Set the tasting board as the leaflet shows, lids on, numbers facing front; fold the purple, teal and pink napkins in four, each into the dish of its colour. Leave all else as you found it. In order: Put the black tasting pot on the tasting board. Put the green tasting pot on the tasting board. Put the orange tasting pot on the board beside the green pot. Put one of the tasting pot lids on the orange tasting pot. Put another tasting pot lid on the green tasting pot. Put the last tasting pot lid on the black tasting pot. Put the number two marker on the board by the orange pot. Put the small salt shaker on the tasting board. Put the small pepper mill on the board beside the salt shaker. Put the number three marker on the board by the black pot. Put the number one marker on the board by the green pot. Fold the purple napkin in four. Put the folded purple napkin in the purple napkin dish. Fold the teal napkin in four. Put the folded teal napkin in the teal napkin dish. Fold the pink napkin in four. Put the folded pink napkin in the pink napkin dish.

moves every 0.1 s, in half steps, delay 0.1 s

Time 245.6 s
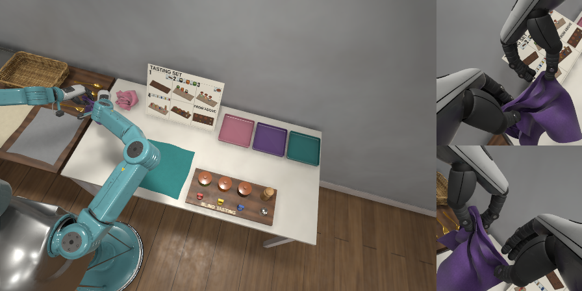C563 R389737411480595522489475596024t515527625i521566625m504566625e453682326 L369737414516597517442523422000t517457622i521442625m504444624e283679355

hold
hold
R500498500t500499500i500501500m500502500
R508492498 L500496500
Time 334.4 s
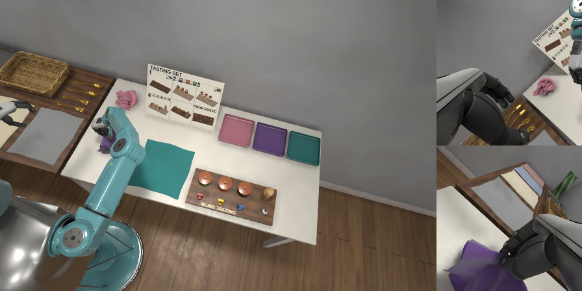C563 R379774395499600501403499523000t516544622i522556625m505552623e436699336 L317730384522594527462534414050t515486625i521421625m504421626e230701320

R500452500
R500454500
R500462500
R500474500
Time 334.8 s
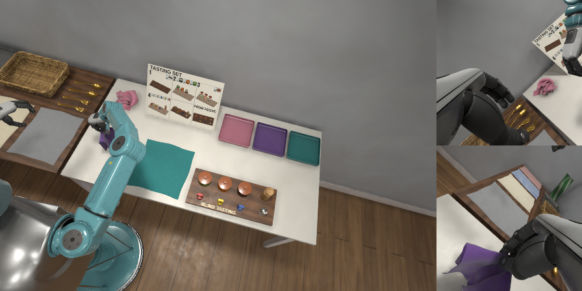C563 R379766395499600501403499523000t516544622i522556625m505552623e438692335 L317730384522594527462534414050t515486625i521421625m504421626e230701320

hold
hold
R500500500
hold
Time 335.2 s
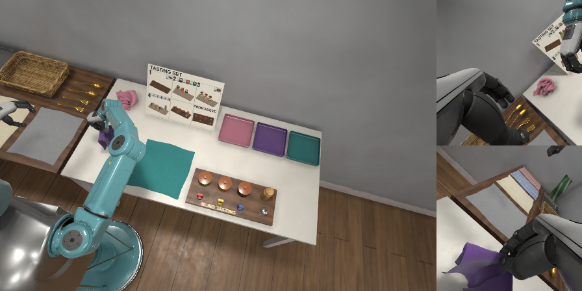C563 R380762395499600500403499523000t516544622i522556625m505552623e438690334 L317730384522594527462534414050t515486625i521421625m504421626e230701320

hold
hold
hold
hold
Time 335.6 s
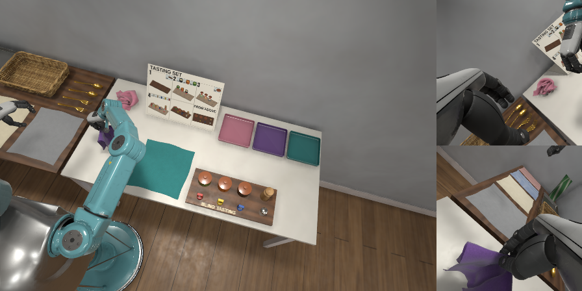C563 R379762395499600500403499523000t516544622i522556625m505552623e438690334 L317730384522594527462534414050t515486625i521421625m504421626e230701320

hold
hold
hold
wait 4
R502498501502502501500
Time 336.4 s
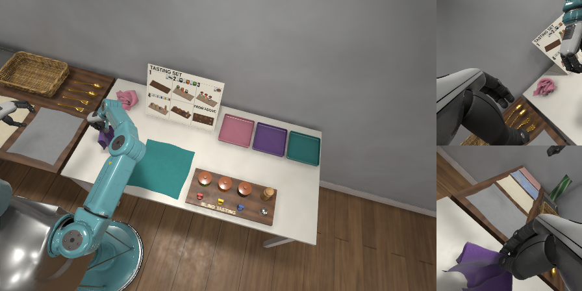C563 R380762395499600500403499523000t516544622i522556625m505552623e438690334 L317730384522594527462534414050t515486625i521421625m504421626e230701320

R506494501503506502500
R515490502506512501500
R522486502510518503500
R527482502515524506500
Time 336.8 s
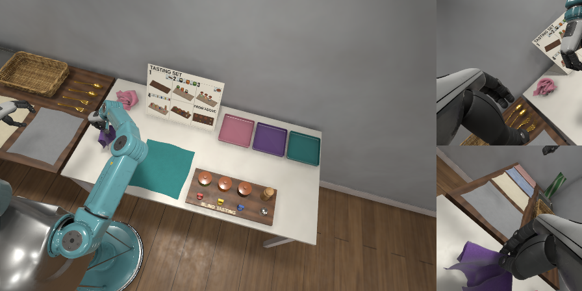C563 R381761395498600504404497529000t516544622i522556625m505552623e441688333 L317730384522594527461534414050t515486625i521421625m504421626e230701320

R533478503518528506500
R536476503518530506500
R533476503517532507500
R533476503517532507500i498483493
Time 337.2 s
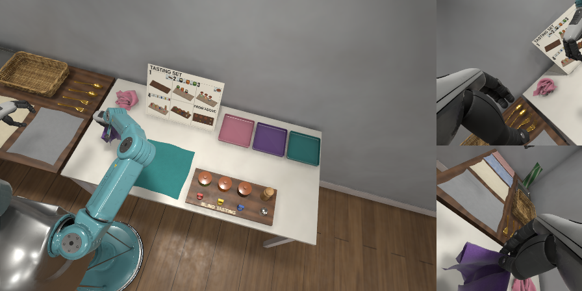C563 R388756396496599517413488547000t517544622i522556625m505551623e448680328 L317730384522594527461534414050t515486625i521421625m504421626e230701320

R535476504515530506500
R528480503511526504500
R522486502507518504500t501519491
R514488504505514503500
